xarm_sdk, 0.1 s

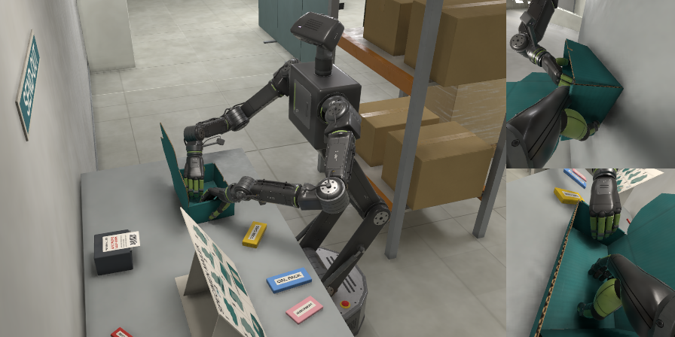R 508 -2 17, 2 1 -100, 24 97 1, 59, tips 15 8 123, 21 83 125, 4 82 125, -13 83 122, -28 85 109. L 508 168 27, 59 -4 -81, -1 100 -5, 9, tips 17 -34 124, 21 -56 125, 4 -59 125, -12 -56 122, -28 -57 109. Base. Camera 792 1600 1119, -25 -81 -53, -95 30 -1
right.set_servo_cartesian([507.8, -2.3, 16.7, 179.4, 1.0, 166.0])
right.set_gripper_position(524)
right.move_thumb(14.9, 8.3, 123.5)
right.move_index(20.6, 82.6, 124.9)
right.move_middle(4.1, 82.2, 124.8)
right.move_ring(-12.5, 83.1, 121.9)
right.move_little(-27.7, 85.1, 109.2)
left.set_servo_cartesian([508.1, 167.5, 27.2, -176.1, 36.2, -177.2])
left.set_gripper_position(78)
left.move_thumb(16.8, -34.1, 124.1)
left.move_index(20.9, -56.4, 124.6)
left.move_middle(4.4, -59.5, 124.8)
left.move_ring(-12.2, -56.3, 122.2)
left.move_little(-27.6, -57.5, 109.4)
base.move(0.0, 0.0, 0.0)

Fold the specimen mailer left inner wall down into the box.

right.set_servo_cartesian([506.4, -3.9, 2.0, 179.6, 0.5, 166.1])
right.set_gripper_position(493)
right.move_thumb(14.9, 11.3, 124.5)
right.move_index(21.3, 82.0, 125.2)
right.move_middle(4.0, 82.0, 125.7)
right.move_ring(-12.5, 82.7, 121.9)
right.move_little(-27.6, 84.5, 109.2)
left.set_servo_cartesian([509.1, 168.6, 30.5, -176.5, 38.3, -177.8])
left.set_gripper_position(260)
left.move_thumb(14.8, -20.1, 125.1)
left.move_index(20.9, -73.4, 125.6)
left.move_middle(4.4, -73.5, 125.8)
left.move_ring(-12.2, -68.3, 121.2)
left.move_little(-27.6, -71.5, 109.4)
base.move(0.1, 0.2, 0.0)
